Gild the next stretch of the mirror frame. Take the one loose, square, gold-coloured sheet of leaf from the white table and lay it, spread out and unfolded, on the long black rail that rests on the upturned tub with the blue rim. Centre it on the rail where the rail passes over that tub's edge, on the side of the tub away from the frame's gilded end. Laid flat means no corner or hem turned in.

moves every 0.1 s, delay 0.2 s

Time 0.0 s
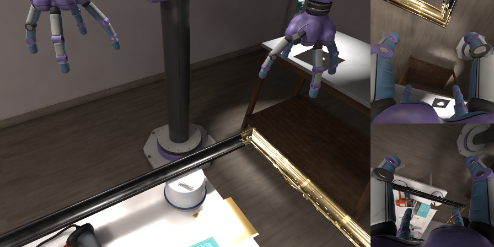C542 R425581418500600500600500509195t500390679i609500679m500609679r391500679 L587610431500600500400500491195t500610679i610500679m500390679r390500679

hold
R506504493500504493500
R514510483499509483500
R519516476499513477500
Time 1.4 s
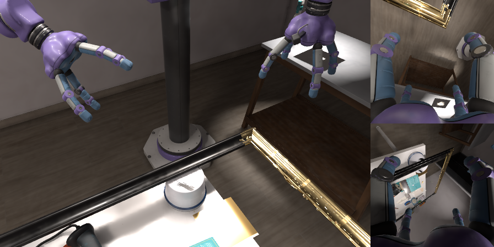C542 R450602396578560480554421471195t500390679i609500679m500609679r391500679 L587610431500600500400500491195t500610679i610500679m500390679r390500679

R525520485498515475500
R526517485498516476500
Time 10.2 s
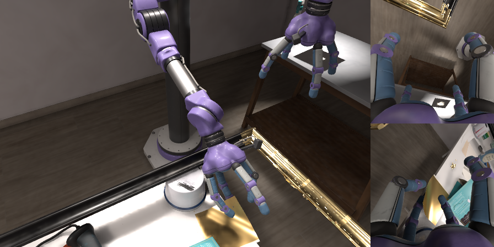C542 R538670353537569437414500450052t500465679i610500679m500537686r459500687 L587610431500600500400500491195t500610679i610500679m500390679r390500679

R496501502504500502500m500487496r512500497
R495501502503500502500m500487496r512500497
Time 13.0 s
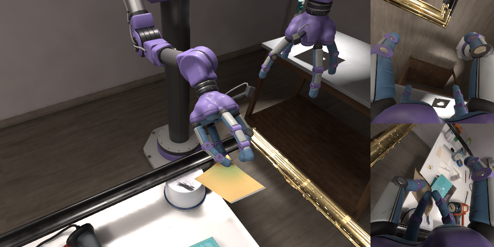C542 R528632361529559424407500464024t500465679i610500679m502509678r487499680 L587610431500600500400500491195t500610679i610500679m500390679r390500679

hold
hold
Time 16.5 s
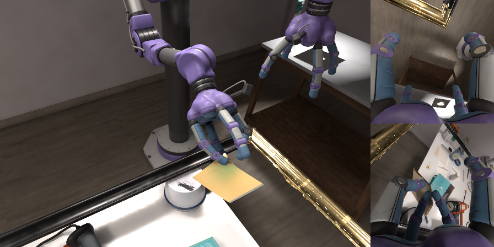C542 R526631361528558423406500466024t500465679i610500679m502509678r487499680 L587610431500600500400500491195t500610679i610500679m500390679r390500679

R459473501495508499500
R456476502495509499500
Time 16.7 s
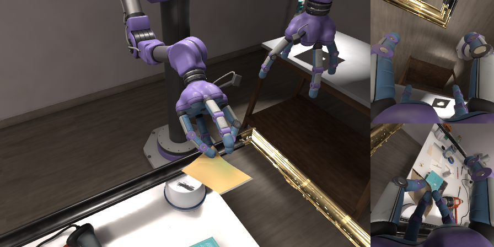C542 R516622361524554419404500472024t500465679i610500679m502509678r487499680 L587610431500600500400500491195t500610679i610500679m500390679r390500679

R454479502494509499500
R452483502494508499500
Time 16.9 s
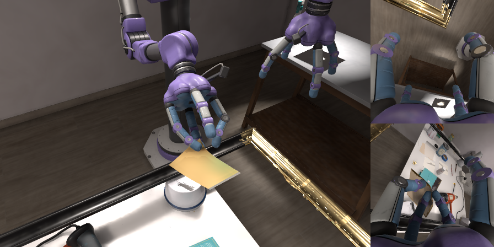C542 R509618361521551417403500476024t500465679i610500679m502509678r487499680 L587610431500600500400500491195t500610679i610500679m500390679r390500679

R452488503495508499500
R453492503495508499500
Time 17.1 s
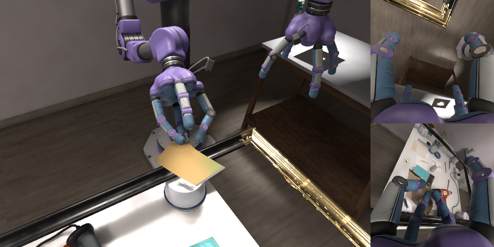C542 R497612362515547413401500483024t500465679i610500679m502509678r487499680 L587610431500600500400500491195t500610679i610500679m500390679r390500679

R455496503494507499500
R458500503494506499500
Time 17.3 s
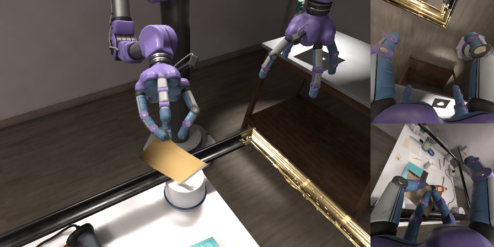C542 R486610362510543410401501489024t500465679i610500679m502509678r487499680 L587610431500600500400500491195t500610679i610500679m500390679r390500679

R462505505495506501500
R468511506495506502500
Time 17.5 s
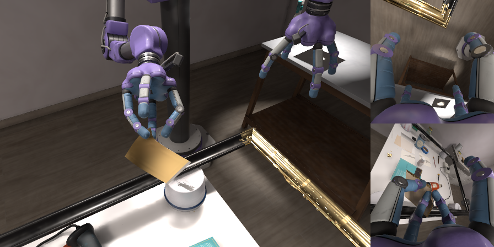C542 R477609363506539408400501494024t500465679i610500679m502509678r487499680 L587610431500600500400500491195t500610679i610500679m500390679r390500679

R480519508495504504500
R494525510496502506500
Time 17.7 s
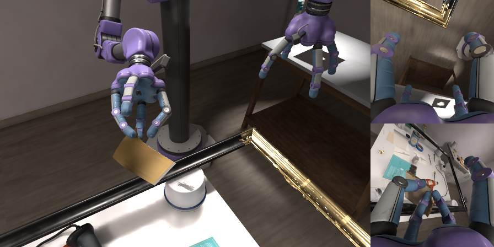C542 R469610364502536407400500498024t500465679i610500679m502509678r487499680 L587610431500600500400500491195t500610679i610500679m500390679r390500679

R505526511497501506500
R512525512497501505500
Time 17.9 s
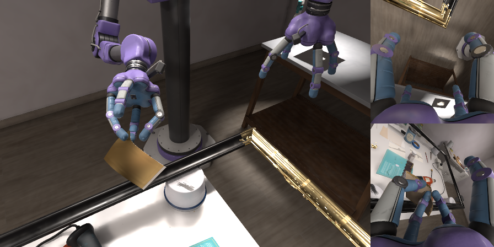C542 R465615365499533406400497500024t500465679i610500679m502509678r487499680 L587610431500600500400500491195t500610679i610500679m500390679r390500679

R515525514497500505500
R517524515497499506500
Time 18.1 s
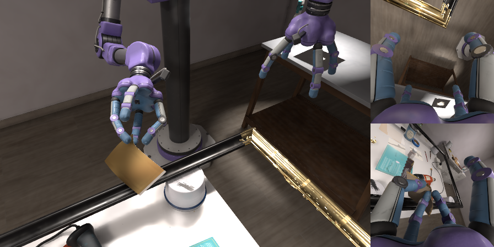C542 R467620368497531405400493501024t500465679i610500679m502509678r487499680 L587610431500600500400500491195t500610679i610500679m500390679r390500679

R517524515497498506500
R516524516497496506500
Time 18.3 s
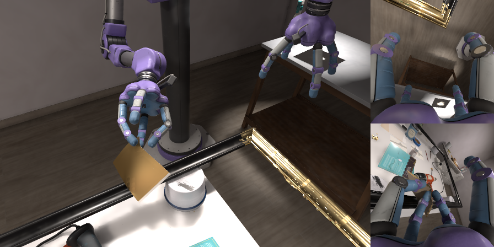C542 R470625371496529404401489501024t500465679i610500679m502509678r487499680 L587610431500600500400500491195t500610679i610500679m500390679r390500679

R515525516497494506500
R514525516497493506500
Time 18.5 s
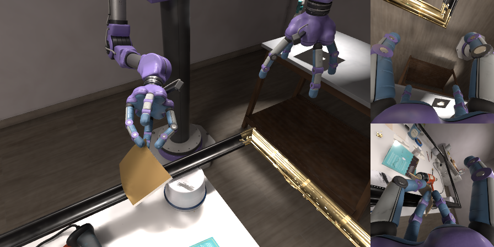C542 R474630374497526404401485499024t500465679i610500679m502509678r487499680 L587610431500600500400500491195t500610679i610500679m500390679r390500679

R514525516497493505500
R513524516497493505500
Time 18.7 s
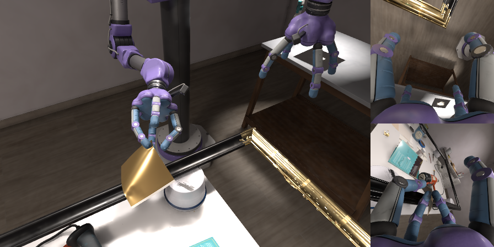C542 R477635378500524403402480495024t500465679i610500679m502509678r487499680 L587610431500600500400500491195t500610679i610500679m500390679r390500679

R513521515497493504500
R513520514498493503500
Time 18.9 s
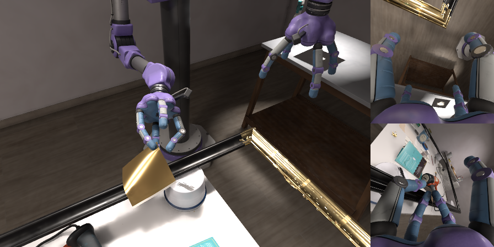C542 R480640381504522403403476491024t500465679i610500679m502509678r487499680 L587610431500600500400500491195t500610679i610500679m500390679r390500679

R512519513498494502500
R511517512498495502500
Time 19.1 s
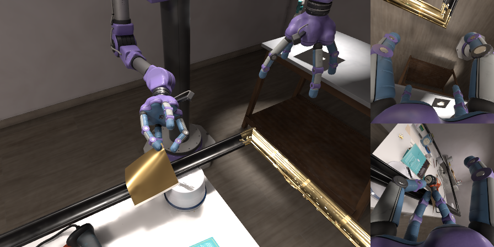C542 R483645384508520402405473487024t500465679i610500679m502509678r487499680 L587610431500600500400500491195t500610679i610500679m500390679r390500679

R510515512499496501500
R510513511499496501500
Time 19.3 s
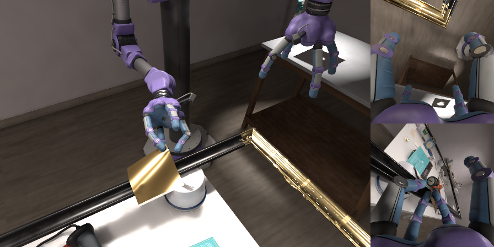C542 R485648387511519402405472484024t500465679i610500679m502509678r487499680 L587610431500600500400500491195t500610679i610500679m500390679r390500679

R509512510499497501500
R508512509499497501500
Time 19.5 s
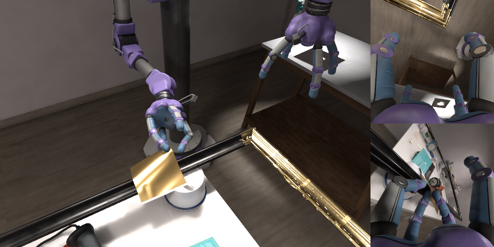C542 R488652390514518403406471481024t500465679i610500679m502509678r487499680 L587610431500600500400500491195t500610679i610500679m500390679r390500679

R505507506
hold
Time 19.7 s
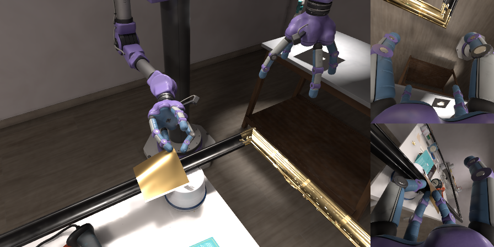C542 R490654392516518403407470479024t500465679i610500679m502509678r487499680 L587610431500600500400500491195t500610679i610500679m500390679r390500679

hold
hold
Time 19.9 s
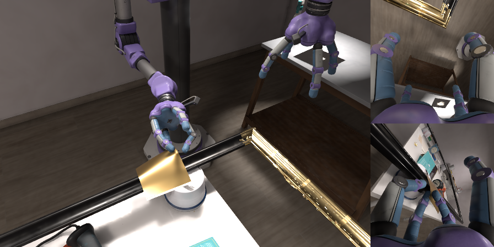C542 R491655393517517403407469478024t500465679i610500679m502509678r487499680 L587610431500600500400500491195t500610679i610500679m500390679r390500679

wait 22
Rm498505501r497501500
Rm498507501r493501501
Rm498507501r493501501
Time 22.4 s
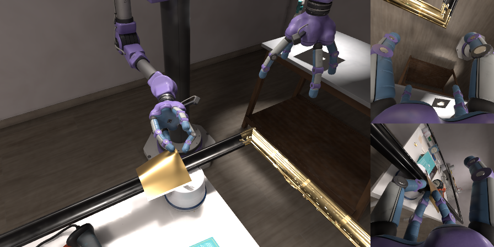C542 R491655393517517403407469478024t500465679i610500679m502509678r487499680 L587610431500600500400500491195t500610679i610500679m500390679r390500679

Rm500507501r493501501
Rm500507500r493500500
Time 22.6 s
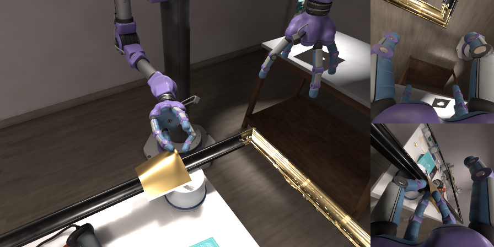C542 R491655393517517403407469478027t500465679i610500679m500512679r484499680 L587610431500600500400500491195t500610679i610500679m500390679r390500679

Rm500507500r493500500
Rm500507500r493500500
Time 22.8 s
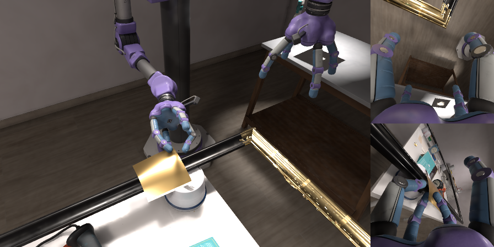C542 R491655393517517403407469478031t500465679i610500679m500516679r480500681 L587610431500600500400500491195t500610679i610500679m500390679r390500679

Rm500507500r493500500
Rm500507500r493500500
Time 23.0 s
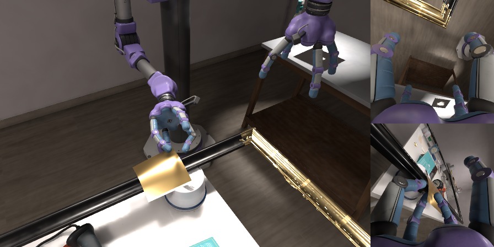C542 R491655393517517403407469478035t500465679i610500679m500520679r476500681 L587610431500600500400500491195t500610679i610500679m500390679r390500679

Rm500507499r493500499
Rm500507499r492500500
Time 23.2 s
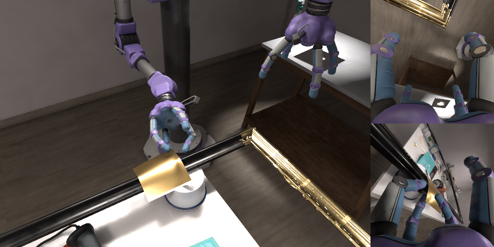C542 R491655393517517403407469478039t500465679i610500679m500524679r472500681 L587610431500600500400500491195t500610679i610500679m500390679r390500679

Rm500507499r491500500
R499501501m500509500r489500501
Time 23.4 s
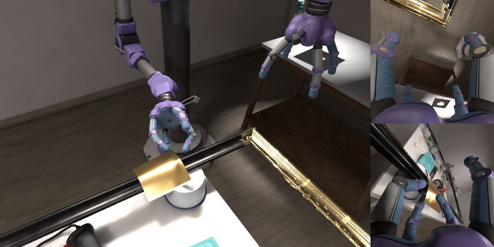C542 R491655393517517403407469478043t500465679i610500679m500528679r468500681 L587610431500600500400500491195t500610679i610500679m500390679r390500679

R497502507500499500500m500510501r488500501
R495502515500497500500m500511501r488500501
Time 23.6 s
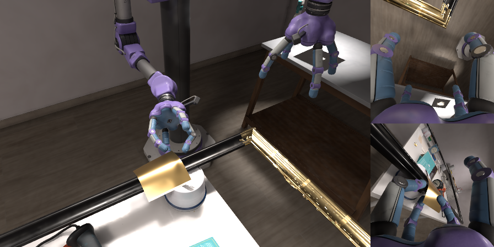C542 R491655393517517403407469478047t500465679i610500679m500532678r463500680 L587610431500600500400500491195t500610679i610500679m500390679r390500679

R493501522500496500500m500512501r488500501
R491498524500495499500m500512501r488500501
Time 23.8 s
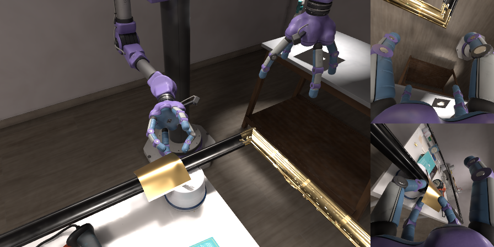C542 R490655393517517403407469478051t500465679i610500679m500536678r458500681 L587610431500600500400500491195t500610679i610500679m500390679r390500679

R488491526502493497500m500512501r488500500
R485483526504492495500m500512501r488500500
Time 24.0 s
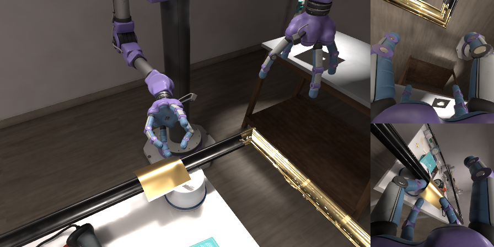C542 R489656397520518404408469476058t500465679i610500679m500543679r451500682 L587610431500600500400500491195t500610679i610500679m500390679r390500679

R486475521506492494500m500512500r488500499
R487470514506492495500m500512500r488500499
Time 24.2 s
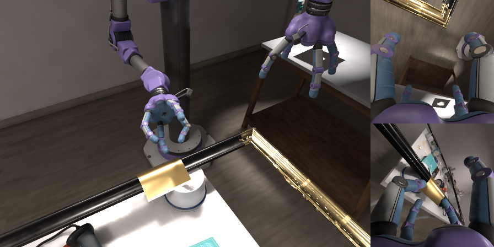C542 R486654404525518405409471470067t500465679i610500679m500552679r442500682 L587610431500600500400500491195t500610679i610500679m500390679r390500679

R489468509506492496500m500512499r488500499
R490470506506493497500m500510499r488500498
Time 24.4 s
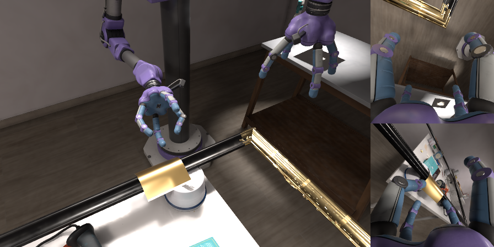C542 R483649409531521407410477464074t500465679i610500679m500559680r435500682 L587610431500600500400500491195t500610679i610500679m500390679r390500679

R491471504506494497500r488500498
R493477502505496498500r491500498
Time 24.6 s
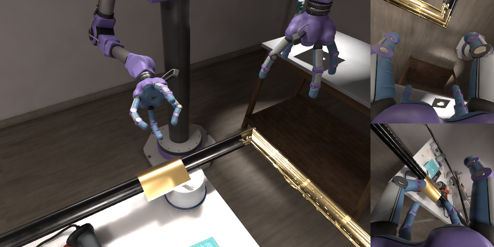C542 R481643411537524410411481458081t500465679i610500679m500566680r428500681 L587610431500600500400500491195t500610679i610500679m500390679r390500679

R497487501503498499500
R500496500501499500500
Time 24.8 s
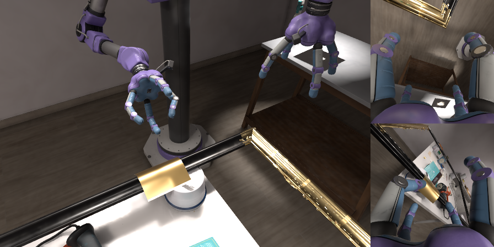C542 R480638412541527413412484454086t500465679i610500679m500570679r422500680 L587610431500600500400500491195t500610679i610500679m500390679r390500679

hold
hold
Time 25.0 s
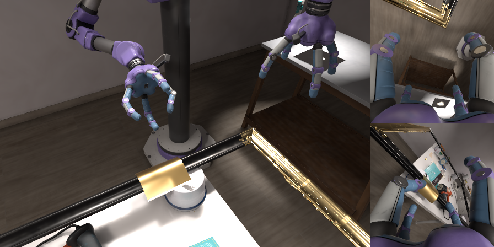C542 R478634413543529415414487451087t500465679i610500679m500572679r416500679 L587610431500600500400500491195t500610679i610500679m500390679r390500679

hold
hold
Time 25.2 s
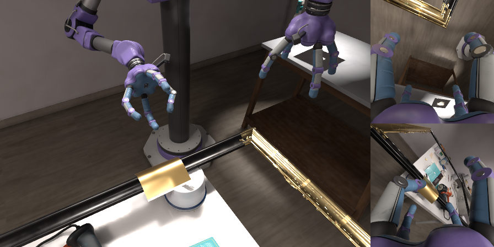C542 R479634413544530415414487451087t500465679i610500679m500572679r415500679 L587610431500600500400500491195t500610679i610500679m500390679r390500679

hold
hold
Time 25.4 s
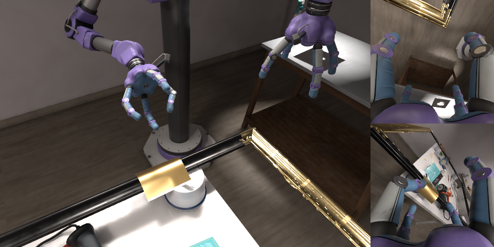C542 R478634413544529415414487451087t500465679i610500679m500572679r415500679 L587610431500600500400500491195t500610679i610500679m500390679r390500679

hold
hold
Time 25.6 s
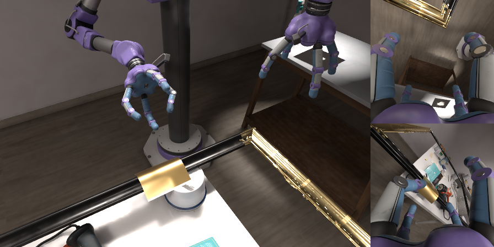C542 R478634413544529415414487451087t500465679i610500679m500572679r415500679 L587610431500600500400500491195t500610679i610500679m500390679r390500679

hold
hold
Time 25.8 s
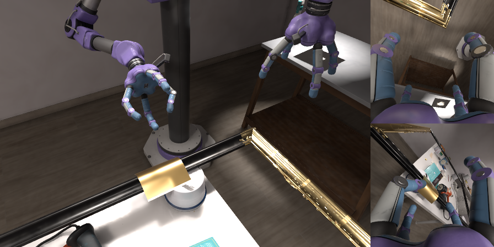C542 R478634413544529415414487451087t500465679i610500679m500572679r415500679 L587610431500600500400500491195t500610679i610500679m500390679r390500679

done
